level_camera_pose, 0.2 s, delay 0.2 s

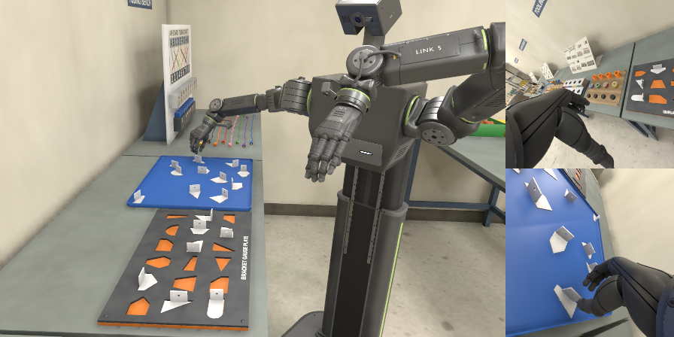R -217 512 1565, -23 96 14, -56 -2 -83, 20, tips 13 23 105, 20 56 105, 6 55 105, -9 34 56, -18 33 50. L 146 247 676, 0 100 0, 65 0 76, 81, tips 13 10 103, 18 -89 104, 3 -90 105, -11 -90 102, -24 -88 86. Base. Camera 571, 1 35 94, 100 -4 0
R446628641477596514444498417020t500500500i500500500m500500500r500500500l500500500 L536562419500600500565500576081t500500500i500500500m500500500r500500500l500500500 B500500500

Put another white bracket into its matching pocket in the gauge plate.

R446633641478597513444499417011t500506500i500496500m500496500
